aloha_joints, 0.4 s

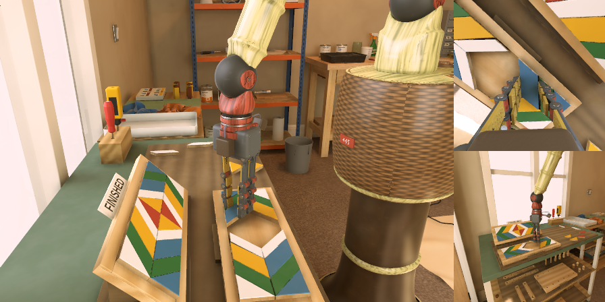R joints -14 35 39 79 0 27 -17, 599 142 61, 0 0 -100, 51 -86 0, 34. Torso joints 373. Base. Camera 837 759 445, -31 -88 -37, -94 34 -1
[-0.244, 0.605, 0.687, 1.370, -0.001, 0.478, -0.292, 0.26, 0.373, 0.000, 0.000, 0.000]

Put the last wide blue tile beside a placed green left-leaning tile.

[-0.237, 0.592, 0.697, 1.388, -0.001, 0.462, -0.299, 0.20, 0.373, 0.000, 0.000, 0.000]
